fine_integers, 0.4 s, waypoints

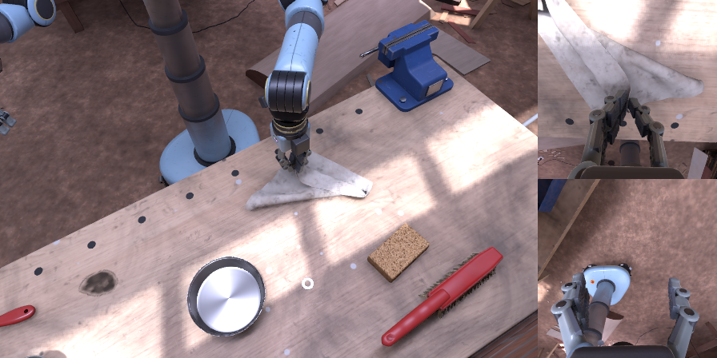R 515 -241 980, 0 0 -100, 0 -100 0, 104. L 433 509 929, 0 0 -100, 71 -70 0, 3. Camera 880 651 1626, -49 -22 -85, -28 96 -9
51526,-24096,97989,31411,-1,-11,10400,43325,50941,92894,28957,12162,12,333

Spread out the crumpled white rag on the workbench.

51498,-24093,97996,31414,0,-4,10400,44271,52608,95448,28356,13498,2,574
